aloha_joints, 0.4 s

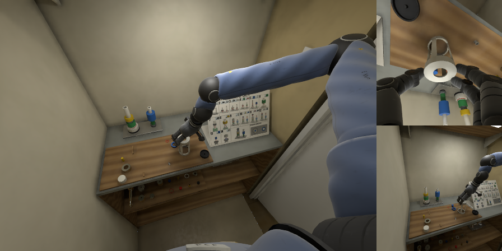R joints 99 43 -109 132 -60 -23 58, 641 -94 949, 34 25 -91, -45 89 7, 59, tips 0 -41 176, 15 43 178, -15 37 177. Torso joints 720. Camera 137 -22 1539, 70 -14 -70, -19 -98 0
[1.734, 0.753, -1.897, 2.309, -1.049, -0.395, 1.010, 0.38, 0.000, -0.041, 0.176, 0.015, 0.043, 0.178, -0.015, 0.037, 0.177, 0.720]

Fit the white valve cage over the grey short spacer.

[1.752, 0.745, -1.880, 2.303, -1.061, -0.363, 1.010, 0.28, 0.000, -0.027, 0.174, 0.015, 0.028, 0.176, -0.015, 0.030, 0.176, 0.720]
